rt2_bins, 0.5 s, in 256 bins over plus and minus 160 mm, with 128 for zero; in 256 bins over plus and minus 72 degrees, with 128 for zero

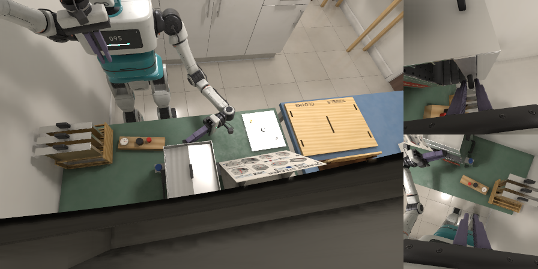R 302 -20 501, 8 4 -100, 15 -99 -3, 12. L 552 248 201, 48 -88 1, -1 0 100, 21. Base. Camera 867 191 1056, -37 14 -92, 17 98 8

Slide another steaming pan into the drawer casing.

0 128 128 128 128 128 128 231 87 108 137 128 143 128 206 128 128 128
